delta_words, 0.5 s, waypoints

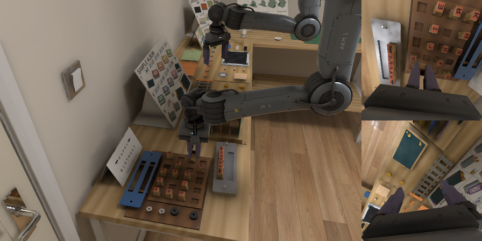R 150 526 1220, 0 100 0, -84 0 -55, 94. L 34 652 715, 0 100 0, -98 0 20, 15. Base. Camera 735, -1 58 81, 100 2 0

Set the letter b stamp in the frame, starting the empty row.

R right 0 L right 127 up 2 away 56 ccw 2 close 15 B500500500
